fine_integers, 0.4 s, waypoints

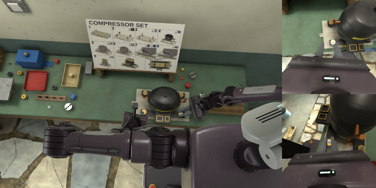R 322 74 57, -20 71 -67, 96 27 -1, 12. L 292 306 130, 56 -10 -82, -17 -98 0, 32. Base. Camera -15 275 1339, 32 2 -95, 5 -100 0
32208,7447,5678,-14518,-19092,-6372,1237,29158,30551,12958,29334,-2539,9212,3229,0,0,0

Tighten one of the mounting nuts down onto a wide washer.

32416,7536,5713,-17419,-17216,-7753,961,29156,30530,12957,29338,-2541,9206,3229,0,10,0
